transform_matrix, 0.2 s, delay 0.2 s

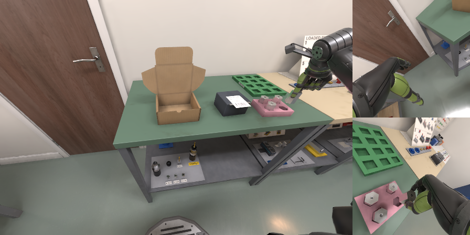R 484 -596 971, 1 0 -100, 41 -91 0, 14, tips 16 27 124, 16 67 125, 7 45 63, -10 43 56, -22 42 51. L 280 422 1004, 0 0 -100, -100 0 0, 96, tips 15 12 123, 21 -106 124, 4 -106 125, -13 -107 122, -28 -104 102. Base. Head -8 41. Camera 103 -12 1233, 74 -10 -66, -14 -99 0
right matrix: 0.911 0.413 0.007 0.484 0.413 -0.911 0.004 -0.596 0.008 -0.001 -1.000 0.971; gripper: 0.014; thumb: 0.016 0.027 0.124; index: 0.016 0.067 0.125; middle: 0.007 0.045 0.063; ring: -0.010 0.043 0.056; little: -0.022 0.042 0.051
left matrix: -0.001 -1.000 0.000 0.280 -1.000 0.001 -0.001 0.422 0.001 0.000 -1.000 1.004; gripper: 0.096; thumb: 0.015 0.012 0.123; index: 0.021 -0.106 0.124; middle: 0.004 -0.106 0.125; ring: -0.013 -0.107 0.122; little: -0.028 -0.104 0.102
base: 0.000 0.000 0.000
head: -0.136 0.720

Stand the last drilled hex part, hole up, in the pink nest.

right matrix: 0.912 0.411 0.001 0.484 0.411 -0.912 0.002 -0.596 0.002 -0.001 -1.000 0.952; gripper: 0.000; thumb: 0.018 0.055 0.114; index: 0.019 0.040 0.115
left matrix: -0.001 -1.000 -0.001 0.280 -1.000 0.001 -0.002 0.422 0.002 0.001 -1.000 1.004
